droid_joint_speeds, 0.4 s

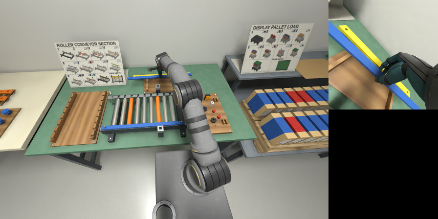R joints -14 52 -2 55 -10 37 19, 685 131 909, -1 -1 -100, 100 0 -1, 16, tips 12 24 106, 19 53 104, 3 53 103. Torso joints 505. Base. Camera 12 154 1466, 56 -4 -82, -7 -100 0

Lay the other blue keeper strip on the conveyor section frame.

[-0.58, -0.62, -0.23, 0.77, -0.22, 0.01, 0.56, 0.99, 0.000, 0.000, 0.000, 0.000, 0.000, 0.000, 0.000, 0.000, 0.000, 0.000, 0.000, 0.000, 0.000]
